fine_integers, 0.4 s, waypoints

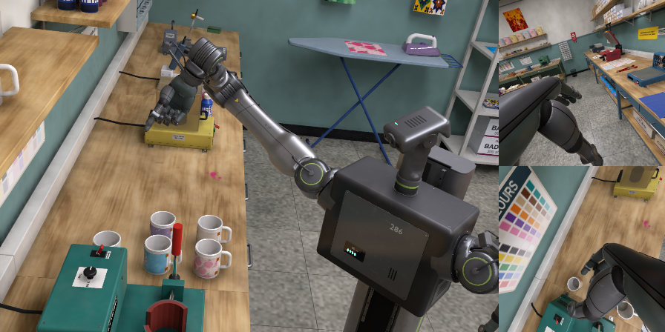R 457 -597 445, 76 8 -64, -44 -67 -60, 41, tips 18 15 148, 18 96 149, 7 52 89, -12 48 79, -25 46 71. L 433 406 380, 43 -5 -90, -61 -75 -25, 114, tips 18 13 147, 25 -124 148, 5 -124 149, -15 -125 145, -33 -123 122. Camera 1293 464 1102, -67 -55 -49, -68 72 12
45672,-59724,44466,-23320,9833,-10324,4101,1819,1518,14818,1809,9643,14933,722,5156,8852,-1196,4793,7887,-2519,4634,7109,43332,40585,38027,-27660,10500,-6481,11420,1789,1258,14702,2509,-12407,14843,477,-12448,14911,-1494,-12529,14465,-3344,-12295,12239

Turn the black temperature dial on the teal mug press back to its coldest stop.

48330,-58932,38604,-19665,14005,-9360,3935,1821,1602,14819,1806,9478,14922,710,5219,8893,-1204,4809,7951,-2496,4691,7052,43090,40789,38058,-27662,10493,-6514,11420,1789,1258,14702,2509,-12407,14843,477,-12448,14911,-1494,-12529,14465,-3344,-12295,12239
